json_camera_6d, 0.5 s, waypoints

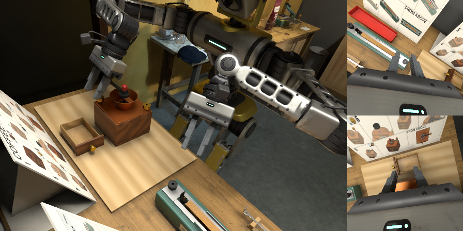R -238 -74 775, -50 83 25, -64 -55 54, 44. L 46 76 617, -40 91 -6, -89 -38 24, 28. Base. Camera 643, 16 -78 -61
{"right": {"position": [-0.238, -0.074, 0.775], "rotation": [-0.583, -0.110, -0.805, -0.637, -0.553, 0.537], "gripper": 0.044}, "left": {"position": [0.046, 0.076, 0.617], "rotation": [-0.194, -0.146, -0.970, -0.894, -0.382, 0.236], "gripper": 0.028}, "base": [0.000, 0.000, 0.000]}

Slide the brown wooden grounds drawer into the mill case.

{"right": {"position": [-0.281, -0.042, 0.767], "rotation": [-0.845, -0.345, -0.408, -0.116, -0.628, 0.770], "gripper": 0.044}, "left": {"position": [0.046, 0.076, 0.616], "rotation": [-0.194, -0.145, -0.970, -0.893, -0.382, 0.236], "gripper": 0.028}, "base": [0.000, 0.000, 0.000]}
